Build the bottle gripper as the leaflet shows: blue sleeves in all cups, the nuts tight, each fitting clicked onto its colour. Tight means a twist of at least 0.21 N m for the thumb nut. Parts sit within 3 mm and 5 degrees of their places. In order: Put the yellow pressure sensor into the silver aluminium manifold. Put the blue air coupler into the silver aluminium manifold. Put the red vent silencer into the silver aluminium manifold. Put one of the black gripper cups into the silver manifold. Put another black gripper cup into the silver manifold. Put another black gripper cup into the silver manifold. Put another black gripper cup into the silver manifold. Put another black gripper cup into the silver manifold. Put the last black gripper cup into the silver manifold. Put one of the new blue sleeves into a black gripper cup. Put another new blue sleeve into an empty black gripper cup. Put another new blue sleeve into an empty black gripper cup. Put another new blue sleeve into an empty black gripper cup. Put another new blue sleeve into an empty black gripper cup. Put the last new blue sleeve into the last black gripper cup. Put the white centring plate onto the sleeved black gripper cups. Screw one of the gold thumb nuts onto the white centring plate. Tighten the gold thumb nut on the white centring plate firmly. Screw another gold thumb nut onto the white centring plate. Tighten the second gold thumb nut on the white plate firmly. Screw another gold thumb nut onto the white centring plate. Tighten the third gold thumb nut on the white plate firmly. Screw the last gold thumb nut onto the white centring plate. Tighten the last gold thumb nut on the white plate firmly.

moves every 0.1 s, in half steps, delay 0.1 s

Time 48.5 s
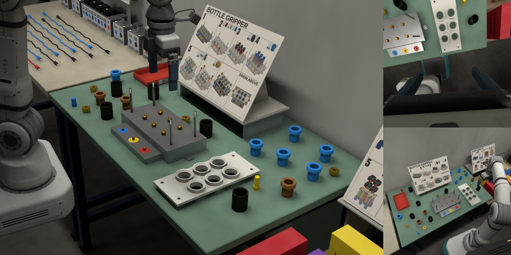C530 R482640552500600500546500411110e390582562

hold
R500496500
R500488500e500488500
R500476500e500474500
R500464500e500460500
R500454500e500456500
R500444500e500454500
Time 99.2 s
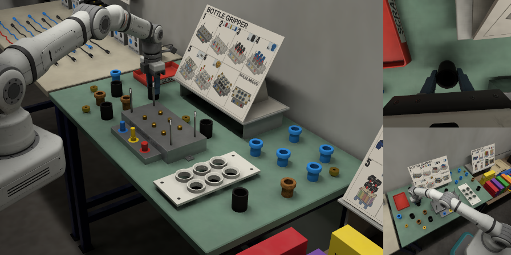C530 R464721703500600500555500417043e426625626

R500474500
R500452500
R500436500
R500440498
R500460500
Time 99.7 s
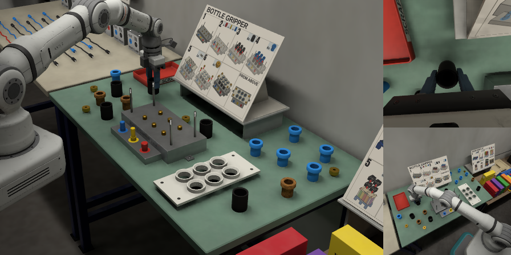C530 R464711703500600500555500417043e425617625

hold
hold
hold
hold
R503482497
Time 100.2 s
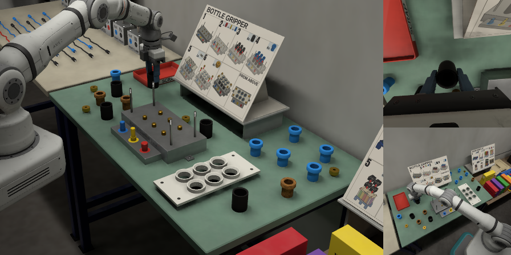C530 R464708702500600500555500417043e425616625

R508464490
R528446471
R550440448
R570450429
R575464417
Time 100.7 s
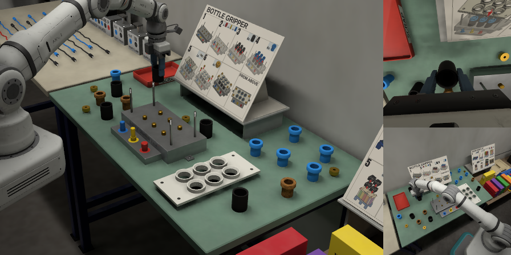C530 R474697693500600500555500417043e429604619

R567476405
R548478397
R517478387
R492478385
R468484386
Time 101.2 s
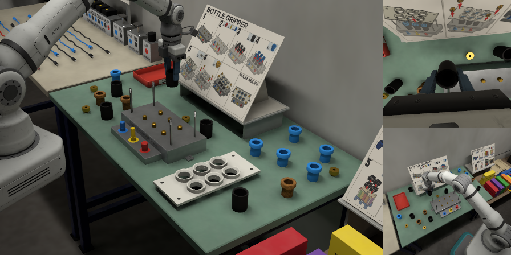C530 R483691667500600500555500417043e433584604

R457494391
R457524409
R466550432
R481560463
R493548487
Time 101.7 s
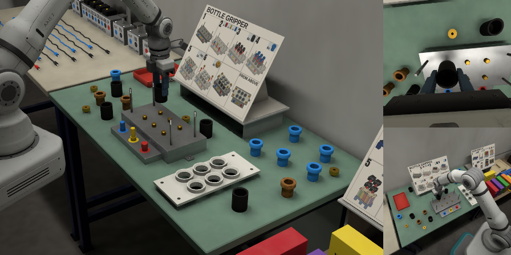C530 R474698647500600500555500417043e431573597

R500526498
R500508502
R500498502
hold
hold
R500508500
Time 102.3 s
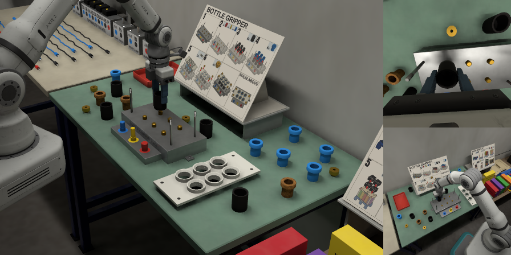C530 R474702647500600500555500417043e432575598

R498518498
R498526500
R498526500
R500522500
R500516500
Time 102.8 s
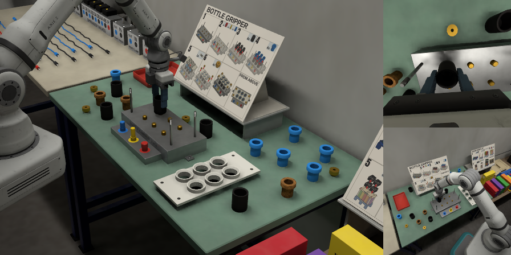C530 R474707647500600500555500417043e434579600

R500510500
hold
hold
R500504500500500500514
R500504500500500500508
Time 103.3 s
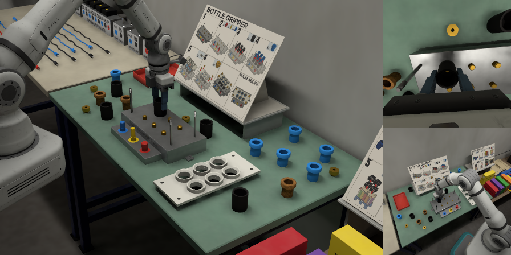C530 R474708647500600500555500417043e434579600

hold
hold
R500498498
hold
hold
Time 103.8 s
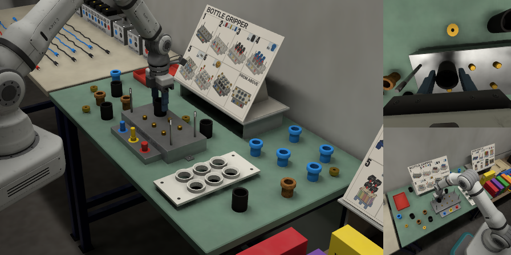C530 R474709647500600500555500417051e434579600

hold
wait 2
R500464500
R505432497
R534426486
R565452471500500500515
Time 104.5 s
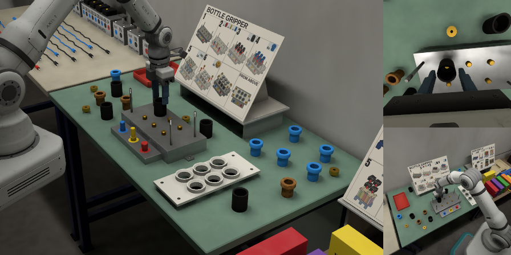C530 R476698646500600500555500417051e433574596

R594488464
R602514460
R601530458
R601536458
R594546462
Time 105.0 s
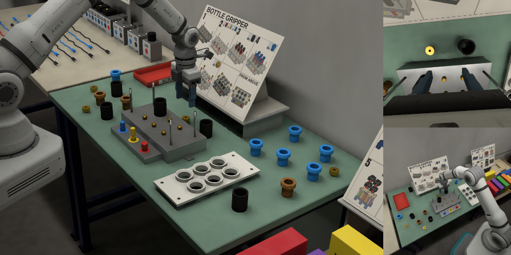C530 R501701636500600500555500417066e446582591

R583552467
R554550477
R528540487
R507522496
hold
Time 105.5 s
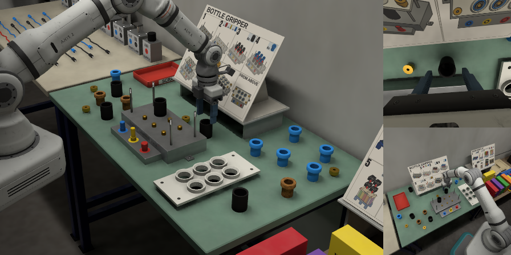C530 R513712631500600500555500417066e455594590

hold
hold
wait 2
R500508500500500500490
R500518502
R500530502
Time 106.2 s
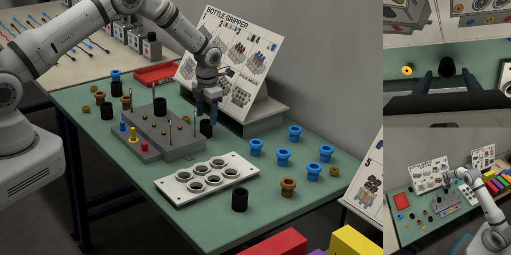C530 R513713631500600500555500417062e455595590

R500536502
R500534500
R500524500
R500512498
hold
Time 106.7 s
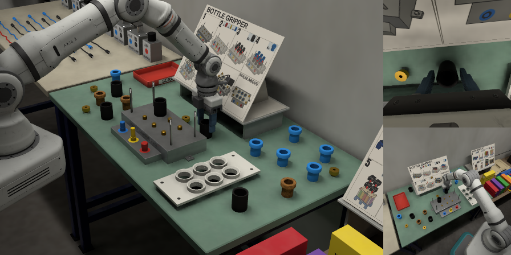C530 R513721631500600500555500417056e457599591

hold
R500498500500500500460
R500500500500500500460
R500500500500500500460
R500500500500500500460
R500500500500500500490
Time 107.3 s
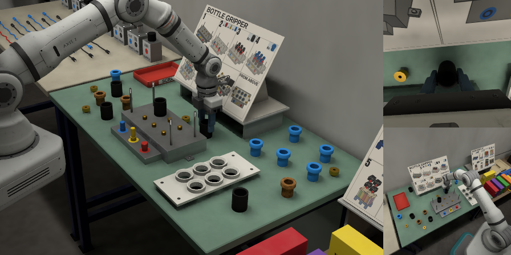C530 R513720631500600500555500417043e457599591

R500500500500500500490
R500496500500500500490
R500474500
R500452500
R500436500
R498440498
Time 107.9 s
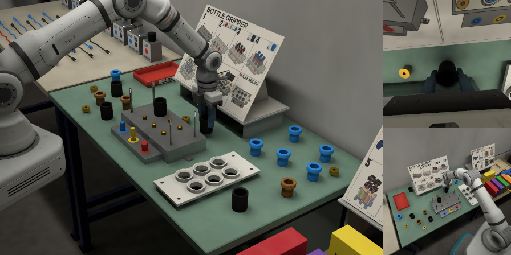C530 R514713631500600500555500417043e455594590

R500462498
hold
hold
R500500502
hold
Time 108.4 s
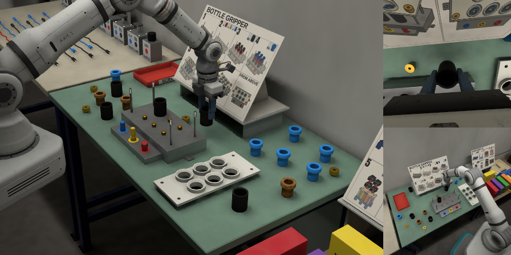C530 R514708631500600500555500417043e454591589

R496490501
R492476500
R470458503
R439444504
R409442506
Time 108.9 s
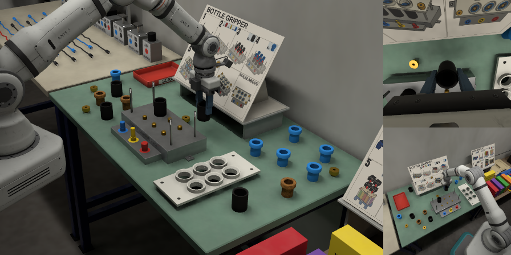C530 R508701632500600500555500417043e449584588

R394450510
R394476510
R406508509
R431532505
R466542504
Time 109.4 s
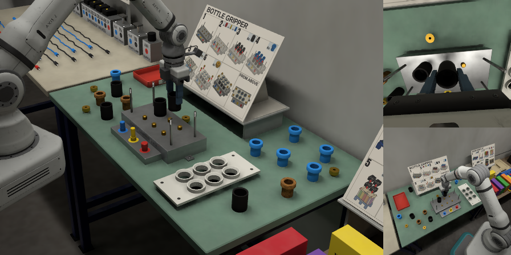C530 R484697634500600500555500417043e436572590

R492534500
R502518500
hold
hold
R498508498
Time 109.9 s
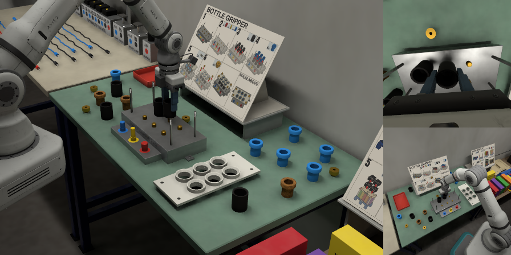C530 R483702634500600500555500417043e438574591

R498516498
R498522498
R500522500
R502520500
R500518500
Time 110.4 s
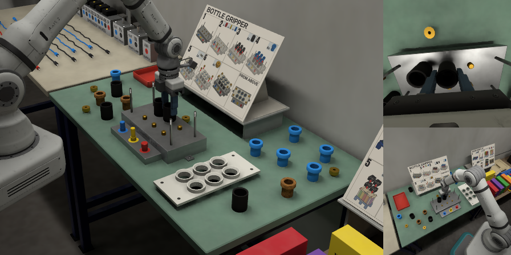C530 R483707634500600500555500417043e439577593

hold
hold
R500502500500500500514
R500502500500500500508
hold
hold
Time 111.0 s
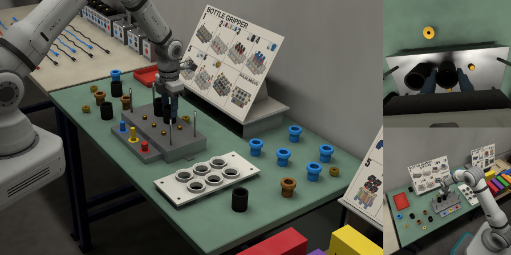C530 R483708634500600500555500417047e440578593

hold
hold
hold
R500466500
R495434503
R467430526
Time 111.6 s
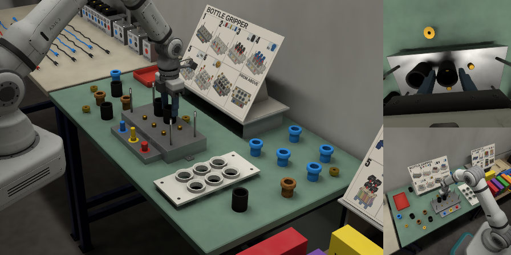C530 R483702634500600500555500417051e437574591

R438454553500500500515
R420482574
R415498579
R413508579
R416510583
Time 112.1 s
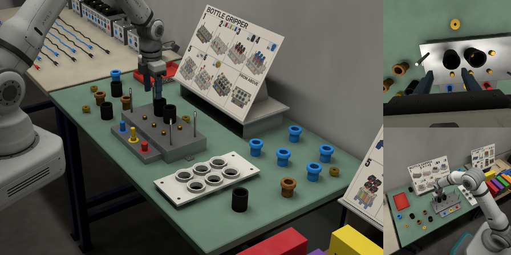C530 R464697651501600500555500417066e425571599

R419514586
R424514589
R429512592
R433512595
R439512600
